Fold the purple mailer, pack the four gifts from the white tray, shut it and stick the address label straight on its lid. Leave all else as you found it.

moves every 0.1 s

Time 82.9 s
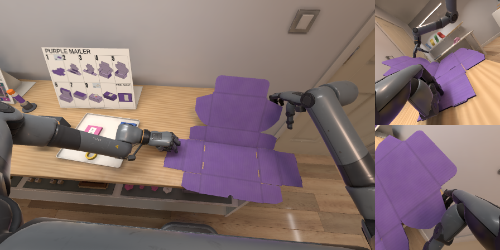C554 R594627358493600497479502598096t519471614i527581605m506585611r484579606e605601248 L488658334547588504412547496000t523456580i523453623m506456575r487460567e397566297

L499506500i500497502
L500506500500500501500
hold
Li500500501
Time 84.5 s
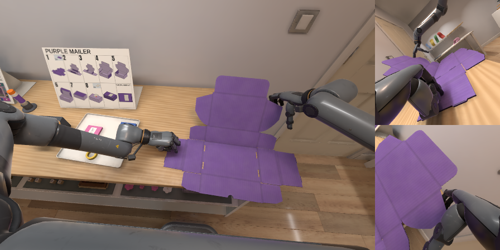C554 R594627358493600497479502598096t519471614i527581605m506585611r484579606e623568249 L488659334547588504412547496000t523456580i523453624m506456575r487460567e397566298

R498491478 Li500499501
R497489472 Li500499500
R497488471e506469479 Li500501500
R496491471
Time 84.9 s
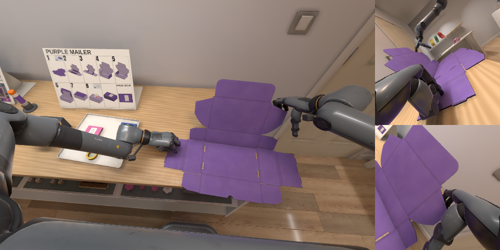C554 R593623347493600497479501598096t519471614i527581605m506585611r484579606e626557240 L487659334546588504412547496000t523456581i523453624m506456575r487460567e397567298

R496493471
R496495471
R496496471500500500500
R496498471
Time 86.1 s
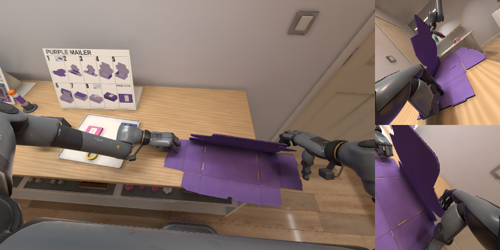C554 R587626308494600498479500598096t519471614i527582605m506585611r484579606e619520225 L488660334547588504412547496000t523456580i524452624m506456575r487460567e397567298

R497519473
R497520474
R497521475 Li500503498
R497523478 Li500504498
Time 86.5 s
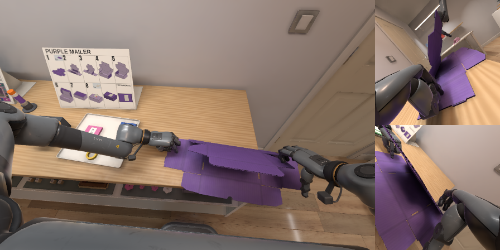C554 R585634297494600498480500598096t519471614i527581605m506585611r484579606e619524219 L488659334547588504412547496000t523456580i524452624m506456575r487460567e397566298

R498523480
R498523482
R499522485
R499514490499499500500 Li500505498
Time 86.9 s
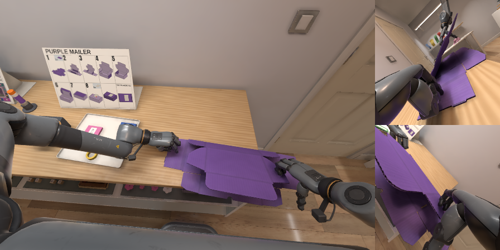C554 R585642290494600498480500598096t519471614i527582604m506585611r484579606e621528219 L488659334547588504412547496000t523456580i524452624m506456575r487460567e397566298

hold
Li500506498
Li499507497
Li499509496
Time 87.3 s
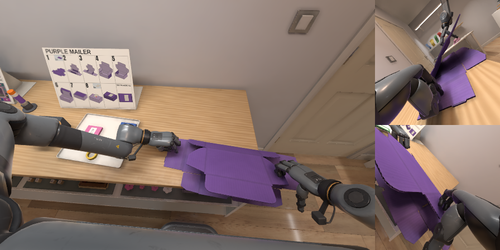C554 R584643289494600498479501598096t519471614i527582604m506585611r484579606e621528219 L488659334547588504412547496000t523456580i524453624m506456575r487460567e397566298

Li499508496
Li499508496
R500501501 Li499508496
Li499509496
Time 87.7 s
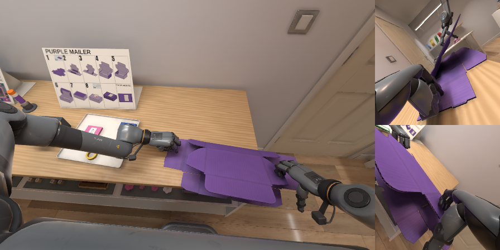C554 R584643289493600498479501598096t519471614i527582604m506585611r484579606e621528219 L488659334547588504412547496000t523456580i523453623m506456575r487460567e397566298

Li499510496
R500499502 Li499511495
R501490508 Li499511494
R503481515 Li499510495
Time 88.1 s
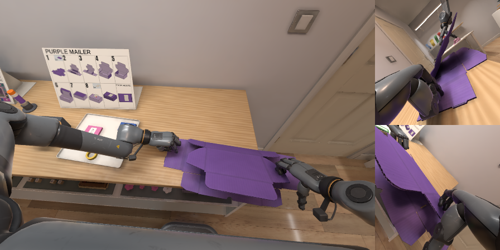C554 R585640292493600497479501598096t519471614i527581604m506585611r484579606e620528219 L488659334547588504412547496000t523456580i523455623m506456575r487460567e397566298

R503476521 Li499511494
R502474523
R501473520 Li499512494
R501473517
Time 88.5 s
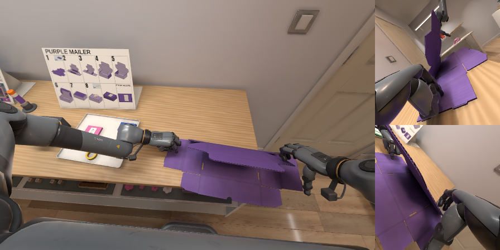C554 R586629300493600497479501598096t519471614i527581605m506585611r484579606e618522219 L488659334547588504412547496000t523456580i523455623m506456575r487460567e397566298

R504476523 Li499512494
R505481532 Li499513493
R505485537
R506488538 Li499513493
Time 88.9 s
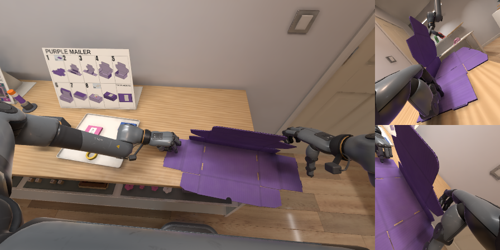C554 R589621312493600497479502598096t519471614i527581605m506585611r484579606e617516225 L488659334547588504412547496000t523456580i523457622m506456575r487460567e397566298

R506492538
R505494538
R505497538
R505499538
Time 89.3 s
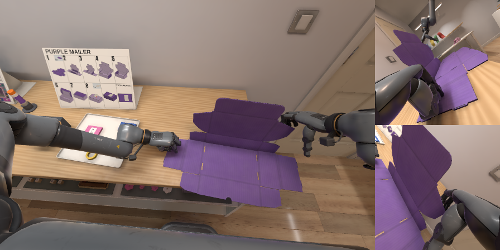C554 R591620326493600497479502598096t519471614i527581605m506585611r484579606e616515238 L488659334547588504412547496000t523456580i523457622m506456575r487460567e397566298

R505502537
R505505536
R503505526
R500502512
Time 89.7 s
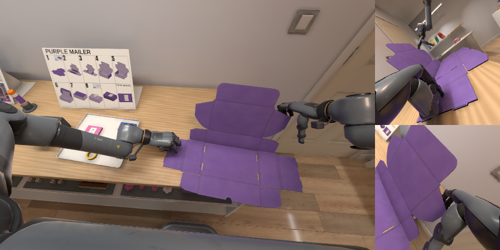C554 R594622340493600497479502598096t519471614i527581605m506585611r484579606e613517250 L488658334547588504412547496000t523456581i523457622m506456575r487460567e397566297

R499499503
hold
hold
hold
hold
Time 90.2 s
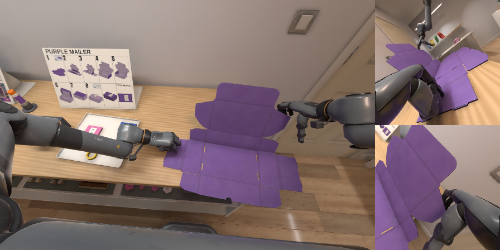C554 R593621340493600497479501598096t519471614i527581605m506585611r484579606e614518250 L488659334547588504412547496000t523456581i523457622m506456575r487460567e397566298

R499500501
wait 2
R501505513 Li499511494
R503509524
R504512525
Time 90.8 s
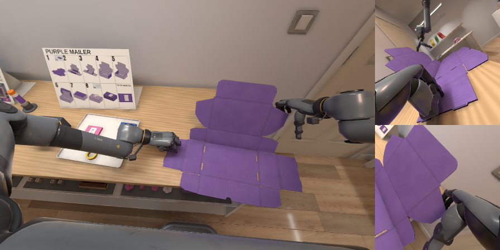C554 R595624346494600497479501598096t519471614i527581605m506585611r484579606e613519255 L488659334547588504412547496000t523456581i523457622m506456575r487460567e397566298

R503510522
R502507514
R500503506500500500500
hold
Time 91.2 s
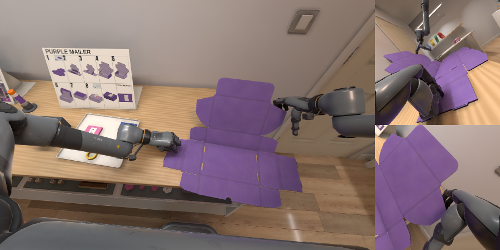C554 R595626351493600497479502598096t519471614i527581605m506585611r484579606e611522260 L488659334547588504412547496000t523456581i523457622m506456575r487460567e397566298

hold
hold
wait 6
Li499510495
hold
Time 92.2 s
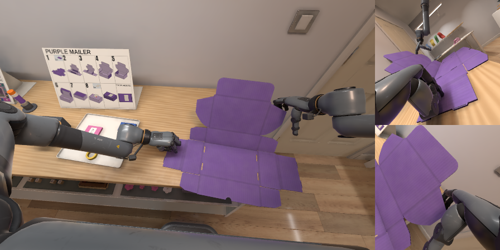C554 R595626351493600497479501598096t519471614i527581605m506585611r484579606e611522260 L488659334547588504412547496000t523456581i523457622m506456575r487460567e397566298

hold
Li499508495
Li499508496
Li499509495
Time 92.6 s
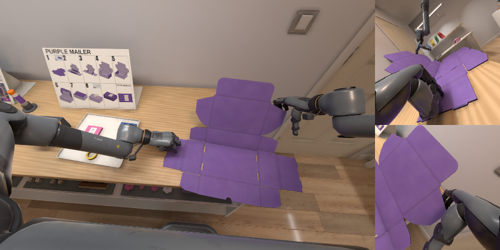C554 R595626351493600497479501598096t519470614i527581605m506585611r484579606e611522260 L488659334547588504412547496000t523456581i523457622m506456575r487460567e397566298

Li499510495
R503500501
R517500499
R532500498
R539500498e500499498 Li499509495
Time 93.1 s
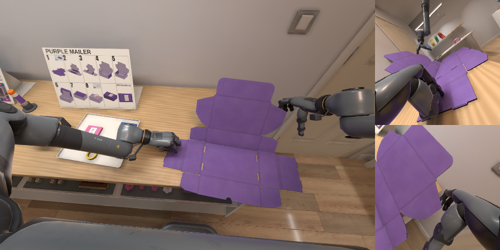C554 R601626350494600497479502598096t519470614i527581605m506585611r484579606e612522259 L488659334547588504412547496000t523456581i523456622m506456575r487460567e397566298

R539501498
R538501498 Li499509495
R534500498e498500505 Li499509495
R520500499 Li499510495
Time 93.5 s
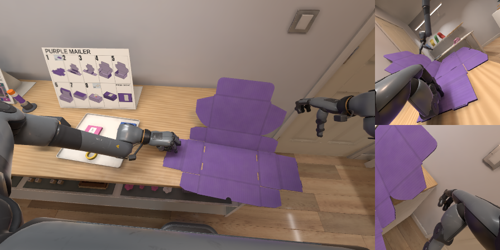C554 R619626348493600497479501598096t519470614i527581605m506585611r484579606e611522260 L488658334547588504412547496000t523456581i523457622m506456575r487460567e397566298

hold
R500501501
hold
hold
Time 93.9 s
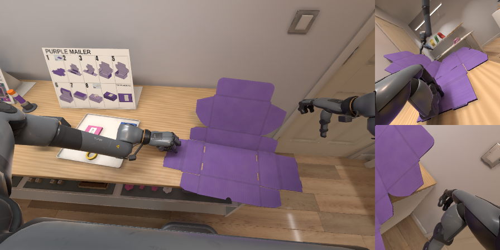C554 R621626348493600497479501598096t519470614i527581605m506585611r484579606e611522260 L488659334547588504412547496000t523456581i523457622m506456575r487460567e397566298

R501499501 Li499509495
R505495501502501500500
R510490501504503499500
R515485500505505499500 Li499510495
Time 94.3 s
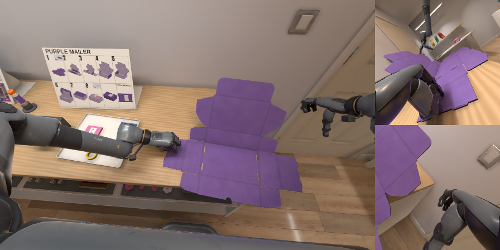C554 R623624348494600500481499598096t519470614i527581605m506585611r484579606e613522257 L488658334547588504412547496000t523456581i523457622m506456575r487460567e397566298

R519481500507506499500e509497480
R522479498508506500500
R524478497509507500500 Li499509495
R524479495510508501500
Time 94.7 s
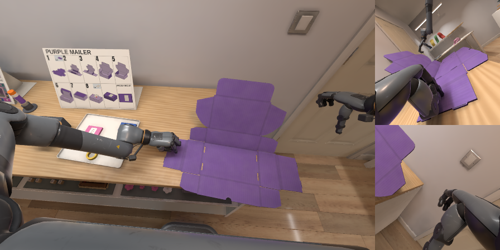C554 R633615347495599512490487599096t519470614i527581605m506585611r484579606e617523247 L488659334547588504412547496000t523456581i523457622m506456575r487460567e397567298

R521481494511509502500
R517484493511509503500
R512488494510508504500e511525463 Li499509495
R506491497510508505500
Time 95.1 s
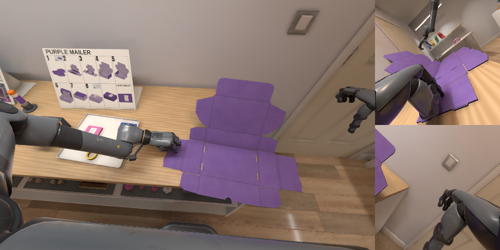C554 R641608344494596528504472596096t519470614i527581605m506585611r484579606e623531231 L488659334547588504412547496000t523456581i523457622m506456575r487460567e397566298

R499493503509508505500
R497495506506508505500e506548476 Li499510495
R494494511504507504500e503555485
R490496514500506503500e499558494
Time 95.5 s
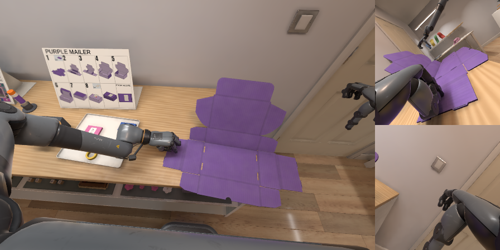C554 R640605346491592539516463592096t519470614i527581605m506585611r484579606e625551220 L488658334547588504412547496000t523456581i523457622m506456575r487460567e397566298

R490499514496504501500e496557504
R488506511492501499500e492554512 Li499510495
R488516506489497498500e489551517 Li499509495
R486524503487493497500e486546521 Li499509495
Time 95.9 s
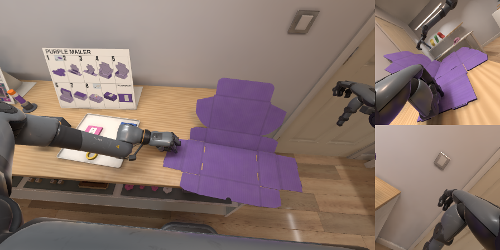C554 R636606351491594532519470593096t519470614i527581605m506585611r484579606e622574225 L488659334547588504412547496000t523456581i523457622m506456575r487460567e397566298

R484531500486490497500e485542522
R482532499486488497500e484536522 Li499509495
R479531499487487497500e483530520 Li499509495
R479528499489487497500e484524518
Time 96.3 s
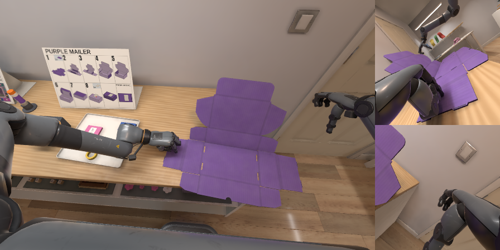C554 R627621350492599509501491600096t519470614i527581605m506585611r484579606e615590234 L488658334547588504412547496000t523456581i523457622m506456575r487460567e397566298

R480524499492488498500e486519514 Li499510495
R484518499494491499500e489514511
R488511500496494499500e492509508
R493506501497496500500
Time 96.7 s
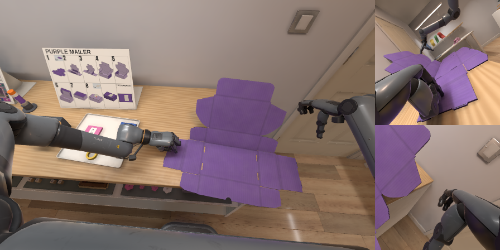C554 R620629349493600499487500599096t519470614i527581605m506585611r484579606e610596239 L488659334547588504412547496000t523456581i523457622m506456575r487460567e397566298

Li499509495
R500500501500500500500
hold
hold
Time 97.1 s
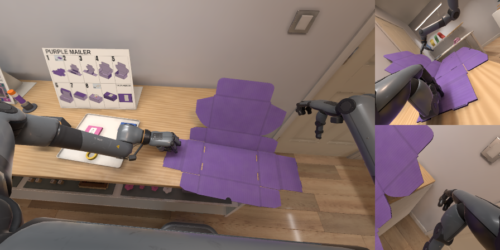C554 R620629349493600498485501599096t519470614i527581605m506585611r484579606e610596239 L488659334547588504412547496000t523456581i523457622m506456575r487460567e397566298

R499501501 Li499509495
hold
Re498498500 Li499510495e502501500
Re497495500 Le504500500
Re497491500 L496508500e506500501
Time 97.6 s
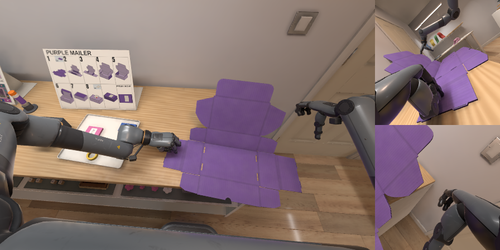C554 R620631349493600498485501599096t519470614i527581605m506585611r484579606e610597239 L488660334547588504412547496000t523456581i523457622m506456575r487460567e398567298

Re497490499 Li499509495e507499501
Re496488499 Li499509495e508499500
R500502501e496487499 Le509499500
Re496486500 Le510499500
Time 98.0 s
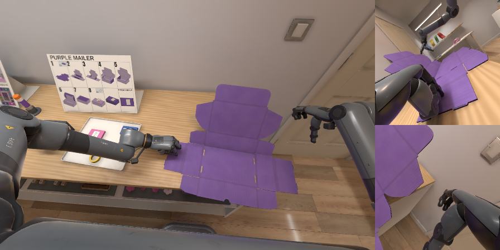C554 R620638349493600498485501599096t519470614i527581605m506585611r484579606e608599239 L488667334547588504412547496000t523456581i523457622m506456575r487460567e401573298

Re495486500 Le510498499
Re495485500 Li499509495e511498499
Re495484500 Le511499498
Re495484501 Li499510495e512499498
